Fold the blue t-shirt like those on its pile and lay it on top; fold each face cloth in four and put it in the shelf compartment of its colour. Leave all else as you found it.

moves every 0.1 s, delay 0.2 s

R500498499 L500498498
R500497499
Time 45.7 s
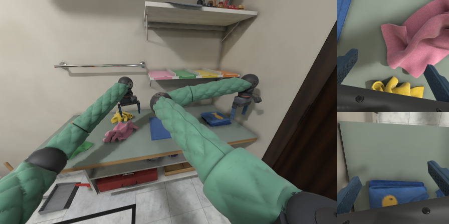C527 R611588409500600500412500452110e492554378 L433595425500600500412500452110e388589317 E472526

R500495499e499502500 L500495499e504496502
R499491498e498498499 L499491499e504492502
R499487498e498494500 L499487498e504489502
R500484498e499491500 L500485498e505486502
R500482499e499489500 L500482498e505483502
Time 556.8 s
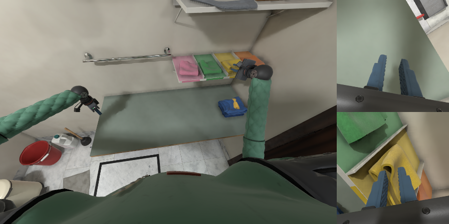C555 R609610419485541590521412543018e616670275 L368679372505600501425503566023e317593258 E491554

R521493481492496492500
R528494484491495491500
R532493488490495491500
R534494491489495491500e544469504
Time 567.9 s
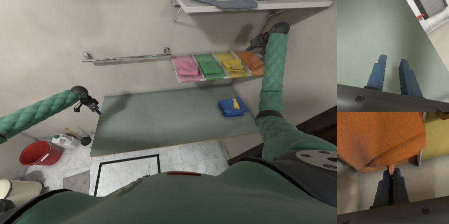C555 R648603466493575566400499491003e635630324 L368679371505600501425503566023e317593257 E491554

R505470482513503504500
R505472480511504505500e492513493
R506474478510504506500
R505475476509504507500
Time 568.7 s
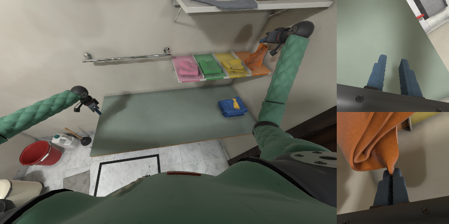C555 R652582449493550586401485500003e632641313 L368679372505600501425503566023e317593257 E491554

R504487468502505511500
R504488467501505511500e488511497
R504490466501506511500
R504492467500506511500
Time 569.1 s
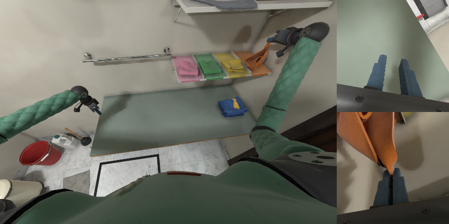C555 R654577436492546588405471507003e629646310 L368679372505600501425503566023e317593258 E491554

R504495467499506512500
R503497466497506513500
R503499466496506513500
R502501465496506513500
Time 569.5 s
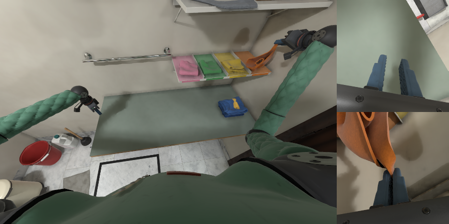C555 R655574422492546589412456515003e625650308 L368679372505600501425503566023e317593258 E491554

R502502466496506512500e489508499
R501502466495506512500e490507500
R502504466495505511500e492506497
R502506465495505509500e504506484
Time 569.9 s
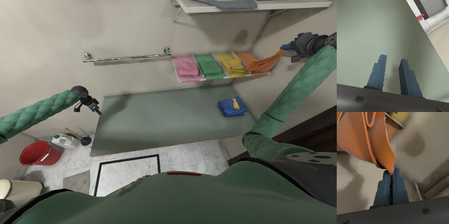C555 R656575410492549587421444524003e622653306 L368679372505600501425503566023e317593258 E491554

R503507468495504507500e515506473
R503508471496504507500e520505468
R502507477497503506500e516504473
R501506484498502504500e511503481
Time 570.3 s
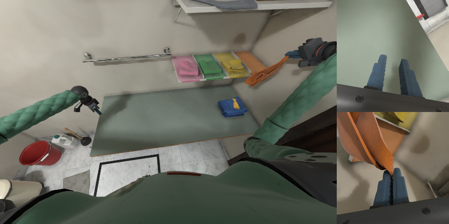C555 R657579396491554584432436535003e626657296 L368679372505600501425503566023e317593258 E491554

R501502492e506500491
hold
hold
hold
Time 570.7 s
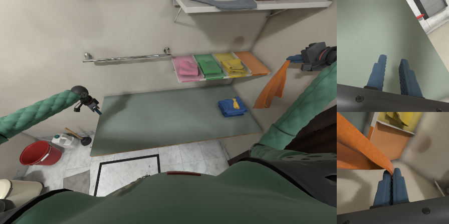C555 R657580392491555583435434537003e629657291 L368679372505600501425503566023e317593258 E491554

R500499498
hold
hold
R501499498
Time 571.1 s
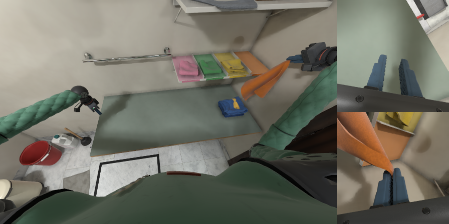C555 R657581392491555583434434537003e629657290 L368679372505600501425503566023e317593258 E491554

hold
hold
hold
hold
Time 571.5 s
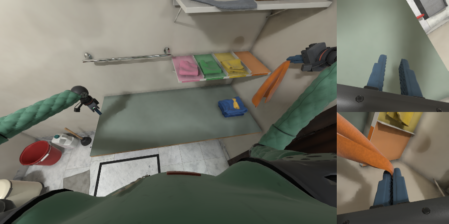C555 R657581392491555583434434537003e629658290 L368679372505600501425503566023e317593258 E491554

hold
hold
hold
hold
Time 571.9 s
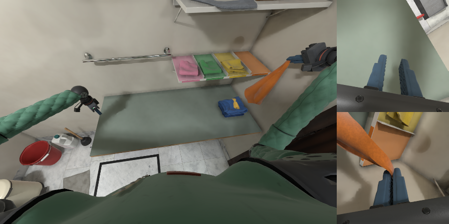C555 R657581392491555583434434537003e629658290 L368679372505600501425503566023e317593258 E491554

hold
hold
hold
hold
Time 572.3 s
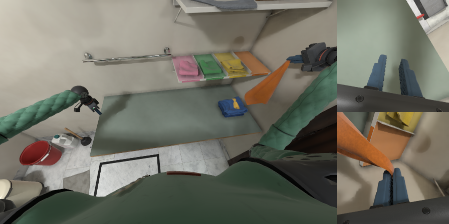C555 R657581392491555583434434537003e629658290 L368679372505600501425503566023e317593258 E491554

hold
hold
hold
hold
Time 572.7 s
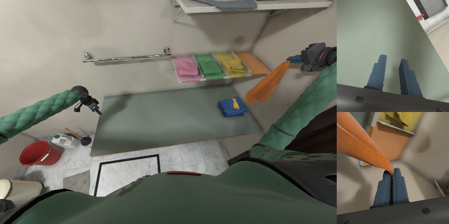C555 R657581392491555583434434537003e629658290 L368679372505600501425503566023e317593258 E491554

hold
hold
hold
hold
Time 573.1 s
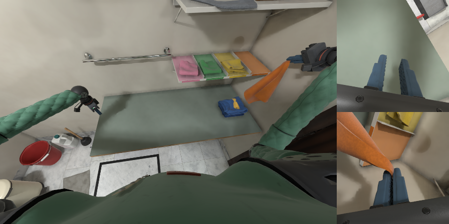C555 R657581392491555583434434537003e629658290 L368679372505600501425503566023e317593258 E491554

hold
hold
hold
hold
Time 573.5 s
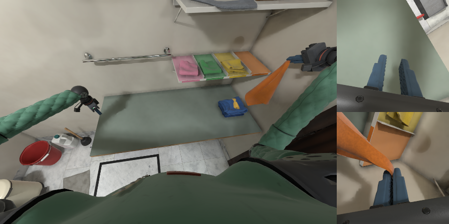C555 R657581392491555583434434537003e629658290 L368679372505600501425503566023e317593258 E491554

hold
hold
hold
hold
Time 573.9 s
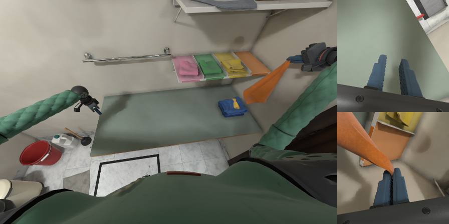C555 R657581392491555583434434537003e629658290 L368679372505600501425503566023e317593258 E491554

hold
hold
hold
hold
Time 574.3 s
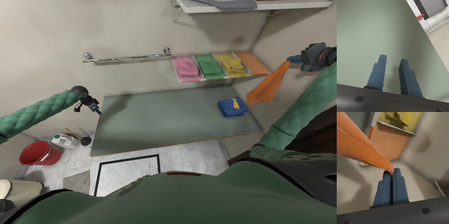C555 R657581392491555583434434537003e629658290 L368679372505600501425503566023e317593258 E491554

hold
hold
hold
hold
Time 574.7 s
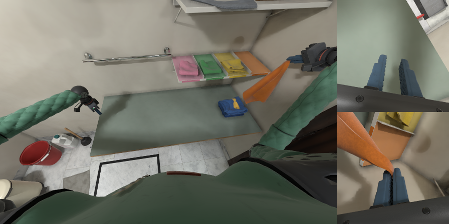C555 R657581392491555583434434537003e629658290 L368679372505600501425503566023e317593258 E491554

hold
hold
hold
hold
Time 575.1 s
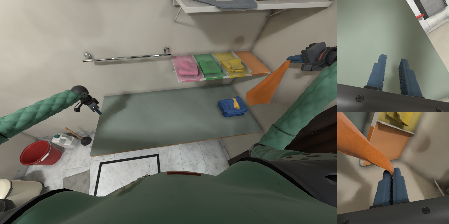C555 R657581392491555583434434537003e629658290 L368679372505600501425503566023e317593258 E491554

hold
hold
hold
hold
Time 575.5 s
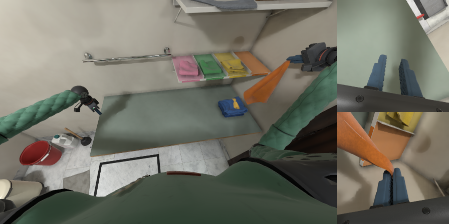C555 R657581392491555583434434537003e629658290 L368679372505600501425503566023e317593258 E491554

hold
hold
R491499499499501501500e507498494
R479499499498501502500e513497486
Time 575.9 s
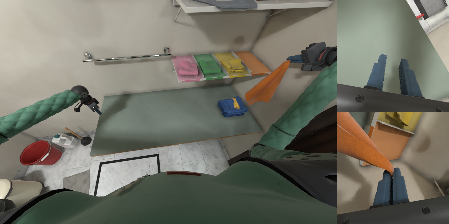C555 R657581392491555583434434537003e629658290 L368679372505600501425503566023e317593258 E491554

R469500497497502503500e507499491
R462501496497502503500e506499492
R458503497496502503500e510498489
R458502496496501504500e508497493
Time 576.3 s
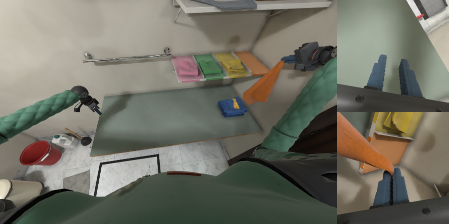C555 R645581391491558581438434541003e632657285 L368679372505600501425503566023e317593258 E491554

R458503496497501504500e512495492
R459504496497502504500e511495494
R459505496496502503500e509494498
R459504497496502504500e513490499
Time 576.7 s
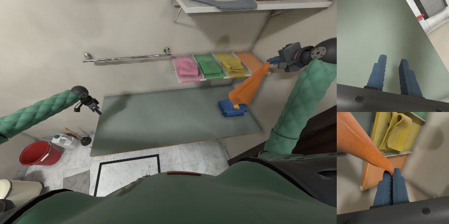C555 R628583390491562578442433546003e638656281 L368679372505600501425503566023e317593258 E491554

R460504497496502504500e510491503
R460505497497502504500e502495509
R460505497497502503500e507491508
R460506497497502503500e510489508
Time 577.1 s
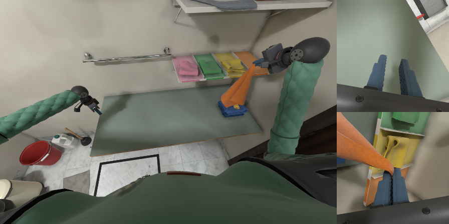C555 R611586389490566575447433552003e640653281 L368679372505600501425503566023e317593258 E491554

R460507496497502504500e508490509
R459510495497502504500e510488509
R460510496496502504500e505490513
R461509496496502504500e504489516
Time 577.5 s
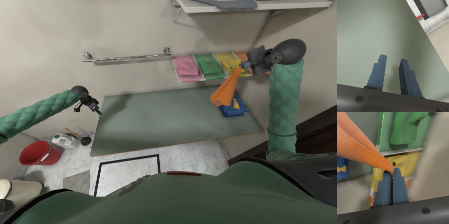C555 R596588388490568573451433556003e644650283 L368679372505600501425503566023e317593258 E491554

R460508496497502504500e504488518
R460509496497502503500e498492520
R460509496497502504500e498490523
R460508496497502504500e495490525
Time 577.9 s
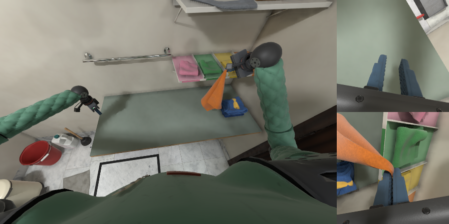C555 R579593387490571569456434561003e647645287 L368679372505600501425503566023e317593258 E491554

R461507496497503503500e491493528
R461507497497503503500e490491530
R461507497497503503500e490490531
R461507496496503503500e492486532
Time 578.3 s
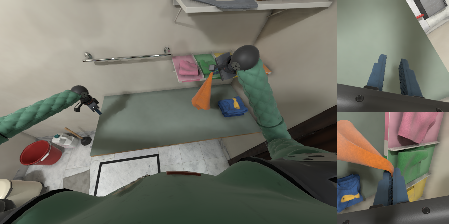C555 R562597386489574567462435566003e645642297 L368679372505600501425503566023e317593258 E491554

R461507494497503503500e494483532
R462508493497503503500e488488530
R461509493497503503500e483492530
R461509495497503503500e475498529
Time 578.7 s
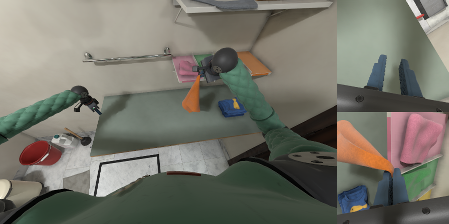C555 R545600384490576564467437570003e643636309 L368679372505600501425503566023e318593258 E491554

R460509497497503503500e465507527
R460509497496502503500e457515523
R461508497497503503500e455515520
R461508497497504503500e455514518
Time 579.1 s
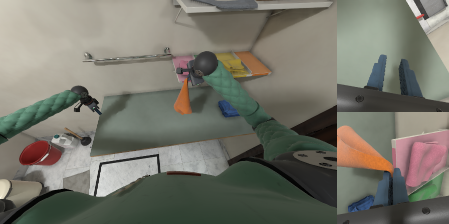C555 R526605383490579560473439575003e629637323 L368679372505600501425503566023e318593258 E491554

R461508499497504503500
R460508501497504502500
R461507503497504502500
R462507504497504503500e459507513
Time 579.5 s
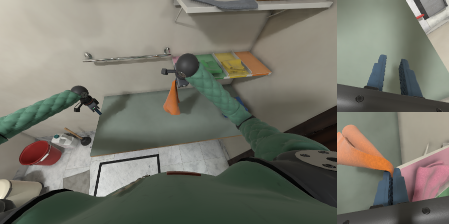C555 R512609382490581558479442578003e615642328 L368679372505600501425503566023e318593258 E491554

R465506505498503503500e465504512
R469505504498503502500e469501512
R476504503498502502500e475501509
R484502502499502502500e482500506
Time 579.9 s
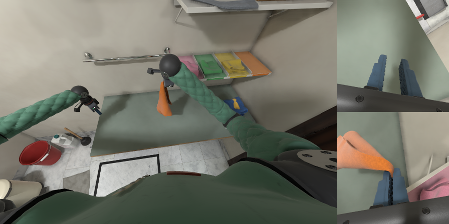C555 R494613385491583555485444582003e596645334 L369679372505600501425503566023e318593258 E491554

R492500501
hold
R501499499
hold
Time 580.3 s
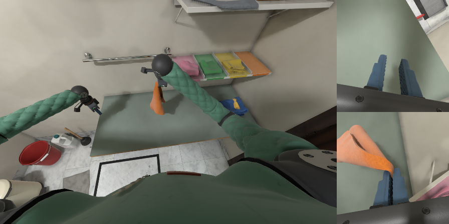C555 R489613385491584554488445583003e592645335 L369679372505600501425503566023e318593258 E491554

hold
hold
hold
R502498500
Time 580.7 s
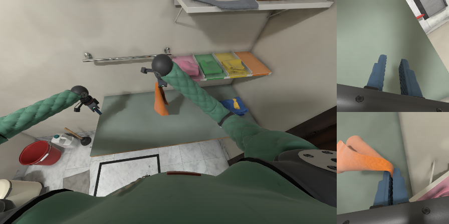C555 R489614385491584554488445583003e591645335 L369679372505600501425503566023e318593258 E491554

hold
hold
hold
hold
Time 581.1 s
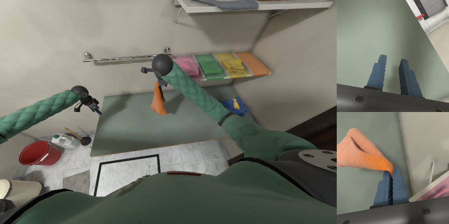C555 R490613386491584554488445583003e592645335 L369679372505600501425503566023e318593258 E491554

hold
hold
hold
hold
